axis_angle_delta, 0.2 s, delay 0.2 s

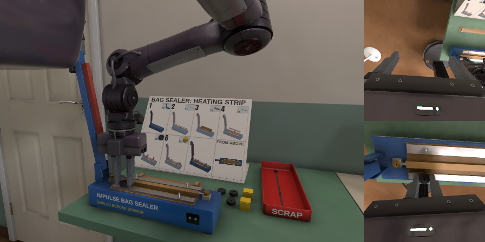R 333 -25 87, -1 0 -100, 13 -99 0, 22. L 494 289 401, 0 0 -100, 0 -100 0, 110. Base. Camera -130 -349 341, 92 33 -18, 34 -94 0

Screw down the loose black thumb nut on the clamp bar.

right position: 0.0 0.0 0.0; rotation: 0.75 -0.65 0.04 0.4; gripper: 3.2
left position: 0.0 0.0 0.0; rotation: 0.71 -0.70 0.03 0.1
base: 0.0 0.0 0.0
